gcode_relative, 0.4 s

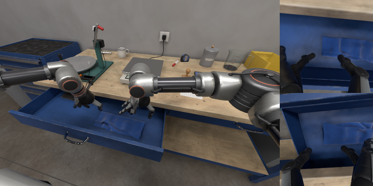R 485 110 149, 0 0 -100, 1 100 0, 80, tips 0 -50 145, 23 100 131, 0 48 147, -23 102 129. L 472 374 142, 27 0 -96, 0 -100 0, 61, tips 0 41 145, 23 -102 129, 0 -39 147, -23 -102 129. Base. Camera 132 21 602, 74 19 -65, 25 -97 0

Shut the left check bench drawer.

T1 G91 G1 X0.6 Y-35.4 Z48.6 A0.2 B-0.2 C0.0 S80.2
T2 G91 G1 X-36.6 Y79.2 Z25.8 A0.0 B-7.8 C-0.1 S28.9
T2 M100 (thumb) 0.0 -12.8 0.1
T2 M100 (middle) 0.0 13.9 0.1
